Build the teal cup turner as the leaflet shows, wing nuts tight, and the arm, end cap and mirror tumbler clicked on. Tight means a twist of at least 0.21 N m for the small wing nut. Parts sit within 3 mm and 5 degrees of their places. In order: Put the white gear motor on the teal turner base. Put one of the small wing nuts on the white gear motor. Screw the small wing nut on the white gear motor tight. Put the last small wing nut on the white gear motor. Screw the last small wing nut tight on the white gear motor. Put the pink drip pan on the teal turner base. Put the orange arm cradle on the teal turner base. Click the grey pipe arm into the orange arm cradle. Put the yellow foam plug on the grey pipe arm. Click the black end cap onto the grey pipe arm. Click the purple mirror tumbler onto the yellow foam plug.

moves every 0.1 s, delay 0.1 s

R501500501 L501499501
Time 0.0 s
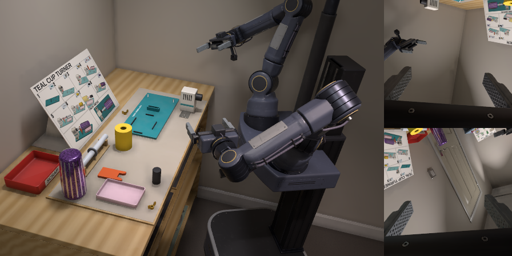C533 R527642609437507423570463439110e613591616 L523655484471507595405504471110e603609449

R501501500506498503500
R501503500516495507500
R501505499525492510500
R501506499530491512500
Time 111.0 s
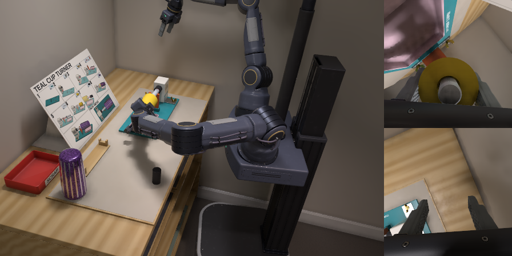C533 R475655682471594518552500585060e570602659 L465703587498525597431429516066e509662470

hold
hold
L501499500
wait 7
L501499500500500500519
hold
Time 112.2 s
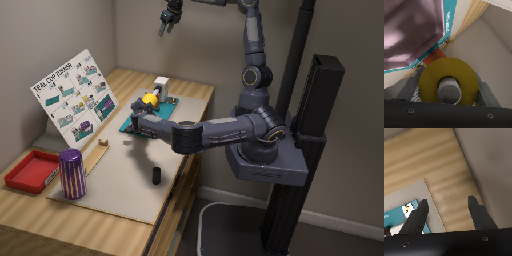C533 R475655683471594518552500585060e570602659 L465703587498525597431430517066e509662470

hold
hold
hold
hold
hold
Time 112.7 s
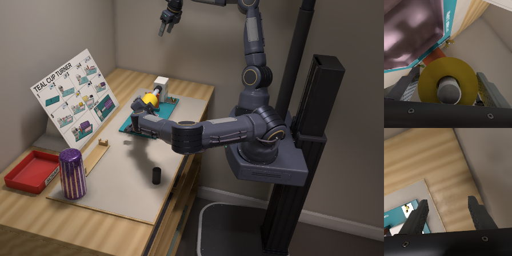C533 R475655683471594518552500585060e570602659 L465703587498525597431430517085e509661470

L507490498
L515477497
L521472487495499501500
L523477473488498501500
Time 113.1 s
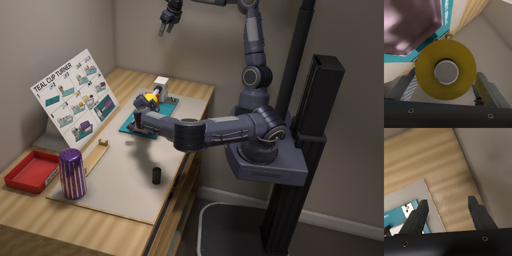C533 R475655683471594518552500585060e570602659 L468697586498526597431430517085e511658469

L519489459481497502500
L514499450475497502473
L510506445472497502500
L509508442471496503500
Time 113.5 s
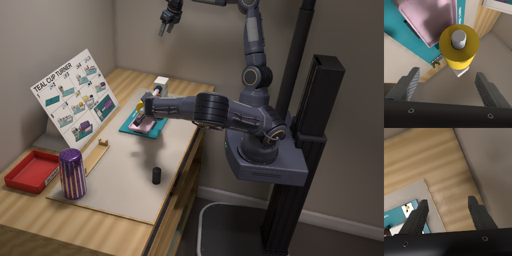C533 R475655683471594518552500585060e570602659 L475695566492556582432436537081e528625467

L510510441471496503500
L510509441472496502500
L510507439471496502500e532467521
L511505436470496502500
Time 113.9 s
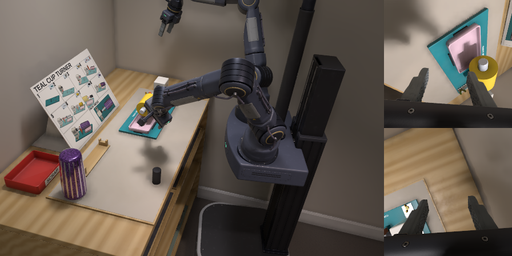C533 R475655683471594518552500585060e570602659 L479698541484583553432452555058e544606476

L511505437471497502500
L510504437471497502500
L511504437472497502500
L512503436472496502500
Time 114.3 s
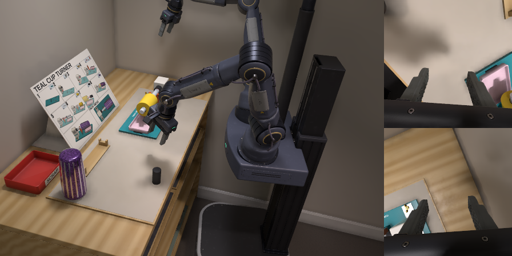C533 R475655683471594518552500585060e570602659 L482700519480596520430471566058e552600481

L512503437472496501500
L510502439473497501500
L506507451479498501500
L503515470487499501500
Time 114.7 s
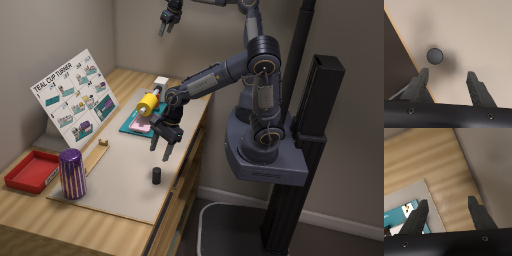C533 R475655683471594518552500585060e570602659 L486702492477595481427496569058e558596485

L501514487493499500500
L501507496497500500500
hold
hold
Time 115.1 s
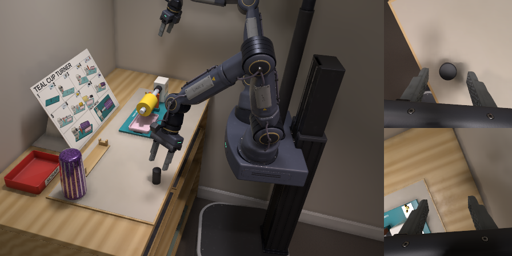C533 R475655683471594518552500585060e570602659 L486706489477594475427500568058e555597485

L498514497
L495529495e474511497
L496534496e471513497
L498525498
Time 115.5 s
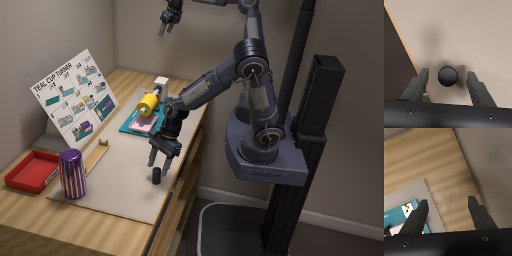C533 R475655683471594518552500585060e570602659 L485715488477594475427500569058e547601484

L501514499
hold
L501500500
L500500500500500500460
